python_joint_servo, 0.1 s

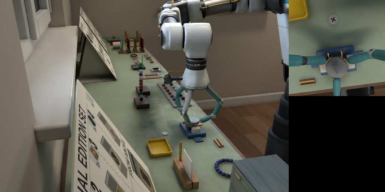R joints 87 5 -91 89 -100 88 26, 440 152 764, 0 0 -100, -52 -85 0, 46, tips 0 -29 167, 26 15 167, -25 14 167. Torso joints 255. Camera 637 915 1213, -5 -92 -40, -100 7 -2
arm.servo_j([1.521, 0.090, -1.591, 1.558, -1.743, 1.531, 0.448])
arm.gripper.move(0.046)
arm.move_thumb(0.000, -0.029, 0.167)
arm.move_index(0.026, 0.015, 0.167)
arm.move_middle(-0.025, 0.014, 0.167)
torso.move(0.255)

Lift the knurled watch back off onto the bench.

arm.servo_j([1.493, 0.087, -1.560, 1.554, -1.771, 1.564, 1.087])
